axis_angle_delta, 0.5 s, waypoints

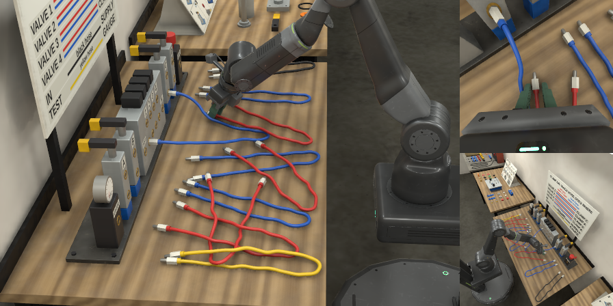R 622 -179 15, 41 -24 -88, -50 -87 0, 22. Base. Camera 302 1563 1025, 13 -83 -54, -99 -13 -5

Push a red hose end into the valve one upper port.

position: 0.1 0.2 0.7; rotation: 0.69 -0.72 -0.02 0.2; gripper: 0.0
base: 0.0 0.0 0.0
